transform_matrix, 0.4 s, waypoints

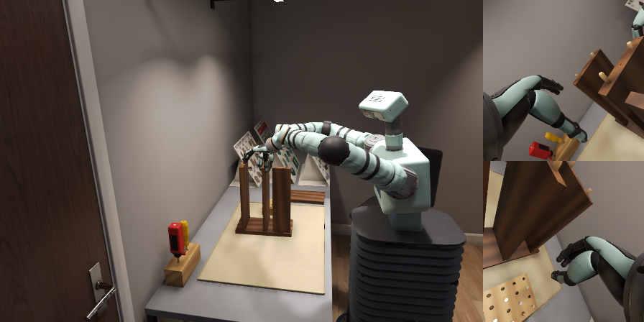R 596 -190 248, -1 -2 -100, 88 47 -1, 17, tips 12 24 104, 20 54 105, 5 54 105. L 599 82 359, 28 -8 -96, -91 30 -29, 81, tips 13 10 103, 17 -89 104, 4 -90 105. Base. Camera 356 1437 821, 21 -93 -31, -98 -21 -4
right matrix: -0.473 0.881 -0.006 0.596 0.881 0.473 -0.017 -0.190 -0.012 -0.013 -1.000 0.248; gripper: 0.017; thumb: 0.012 0.024 0.104; index: 0.020 0.054 0.105; middle: 0.005 0.054 0.105
left matrix: -0.310 -0.910 0.276 0.599 -0.951 0.299 -0.080 0.082 -0.009 -0.287 -0.958 0.359; gripper: 0.081; thumb: 0.013 0.010 0.103; index: 0.017 -0.089 0.104; middle: 0.004 -0.090 0.105
base: 0.000 0.000 0.000

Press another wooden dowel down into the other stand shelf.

right matrix: -0.333 0.943 -0.030 0.577 0.943 0.332 -0.020 -0.257 -0.008 -0.035 -0.999 0.122; gripper: 0.018; thumb: 0.012 0.025 0.105
left matrix: 0.113 -0.948 0.299 0.594 -0.994 -0.105 0.044 0.035 -0.011 -0.302 -0.953 0.368; gripper: 0.080; thumb: 0.013 0.010 0.104; index: 0.017 -0.089 0.105
